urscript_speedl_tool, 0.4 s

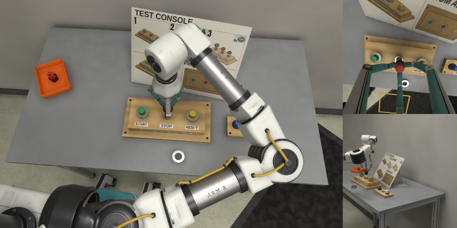R -15 737 327, 0 100 0, 90 -1 -44, 19, tips 0 -16 199, 13 8 199, -14 8 199. Base. Camera 871, 0 93 38, 100 0 0

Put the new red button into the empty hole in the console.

speedl(in_tool([0.000, 0.001, 0.004, 0.00, 0.00, 0.00]), a=5)
rq_move(249)
set_thumb([0.000, 0.000, 0.000])
set_index([0.000, 0.000, 0.000])
set_middle([0.000, 0.000, 0.000])
set_base([0.000, 0.000, 0.000])
